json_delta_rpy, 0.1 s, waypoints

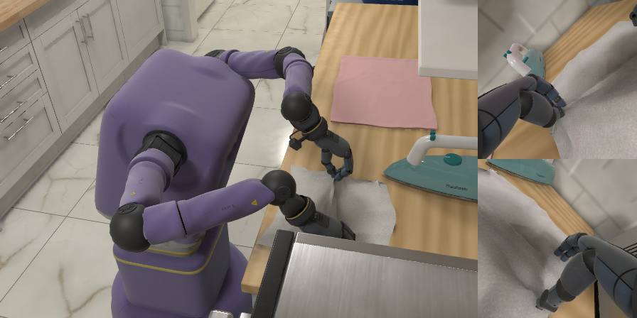R 589 -395 914, 1 1 -100, 100 6 1, 72, tips 17 -8 104, 26 80 106, 7 80 106. L 578 -167 939, 1 0 -100, -100 -6 -1, 0, tips 18 -38 104, 26 -48 105, 7 -48 105. Camera 656 -1144 1730, -25 76 -61, 96 27 -6

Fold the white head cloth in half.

{"right": {"position": {"x": -0.1, "y": -1.1, "z": -3.2}, "rotation": {"roll": 0.2, "pitch": 0.0, "yaw": -0.1}, "grip": 1.00, "thumb": {"thumb_x": 0.0, "thumb_y": -2.2, "thumb_z": 0.1}, "index": {"index_x": 0.0, "index_y": 8.8, "index_z": 0.0}, "middle": {"middle_x": 0.0, "middle_y": 8.1, "middle_z": 0.0}}, "left": {"position": {"x": 0.0, "y": -0.3, "z": 0.0}, "rotation": {"roll": 0.0, "pitch": 0.2, "yaw": 0.0}, "thumb": {"thumb_x": 3.0, "thumb_y": -22.7, "thumb_z": -12.9}, "index": {"index_x": 0.0, "index_y": 18.0, "index_z": -10.3}, "middle": {"middle_x": 0.0, "middle_y": 8.4, "middle_z": -4.1}}}
